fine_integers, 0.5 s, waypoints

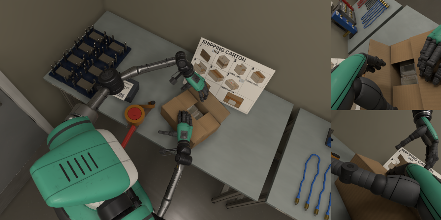R 526 82 899, 41 52 -75, 46 59 67, 79, tips 119 14 59, 21 108 123, 3 110 124, -13 110 120, -29 103 103. L 634 143 1021, 0 0 -100, -42 91 0, 96, tips 15 13 123, 21 -106 124, 4 -106 126, -12 -107 122, -28 -104 102. Base. Camera 105 -218 2122, 30 30 -91, 82 -57 8
52602,8153,89902,8961,25841,9852,7944,11887,1445,5884,2122,10792,12338,265,10986,12449,-1346,10988,12022,-2912,10330,10255,63393,14323,102090,-6766,30656,-54,9600,1510,1268,12285,2148,-10564,12422,415,-10624,12569,-1241,-10705,12179,-2846,-10443,10221,0,0,0

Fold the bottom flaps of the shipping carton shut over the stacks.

52558,8106,89578,9017,25944,9753,7686,11886,1437,5888,2094,10887,12318,603,10292,12662,-1392,10985,12027,-2774,10388,10261,67095,18693,103199,-12387,28871,3,9600,1520,1278,12302,2141,-10572,12458,409,-10670,12527,-1228,-10718,12163,-2831,-10381,10251,4,-10,-5
